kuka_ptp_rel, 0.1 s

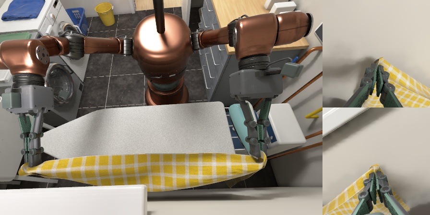R joints 146 63 -98 38 -76 61 -160, 888 -335 1339, 90 0 -44, -11 -97 -21, 2. L joints 145 53 -90 36 -86 68 -159, 889 226 1340, 88 0 -47, 5 -99 9, 2. Torso joints 162. Camera 964 22 1730, -45 -5 -89, 3 100 -7

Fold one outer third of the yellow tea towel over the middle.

R: PTP_REL {A1 -0.43, A2 -0.27, A3 -0.04, A4 -0.34, A5 0.32, A6 1.11, A7 -0.30}
R: GRIP(0.0)
L: PTP_REL {A1 -0.48, A2 0.26, A3 -0.03, A4 0.67, A5 0.20, A6 0.45, A7 0.34}
L: GRIP(0.0)
